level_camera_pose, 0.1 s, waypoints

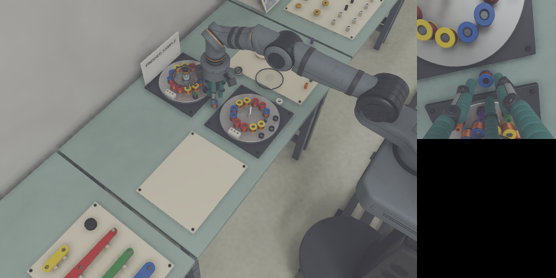R -1 1126 925, -2 100 2, -13 2 -99, 34. Base. Camera 2035, -2 84 55, 100 2 0
R500781481498600502487502401034 B500500500

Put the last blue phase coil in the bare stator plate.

R500782481498600502486502401034 B500499500
